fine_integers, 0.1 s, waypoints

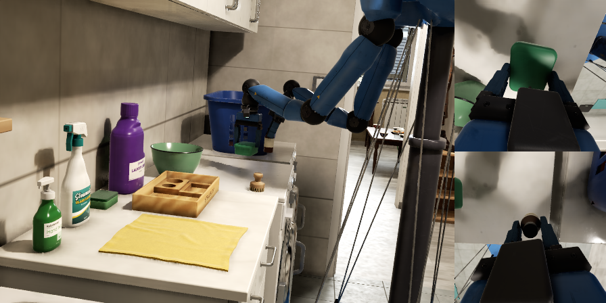R 534 -227 139, 32 13 -94, 38 -92 1, 41. L 561 3 126, 0 0 -100, -100 0 0, 79. Base. Camera -120 2014 479, 35 -92 -18, -93 -37 7
53385,-22652,13881,-29735,-5948,-5288,4059,56110,308,12619,-22186,22222,18,7918,0,0,0

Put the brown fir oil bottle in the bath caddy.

53316,-22662,13953,-29627,-6040,-5280,3576,56069,351,12704,-22182,22218,12,7147,-33,224,15
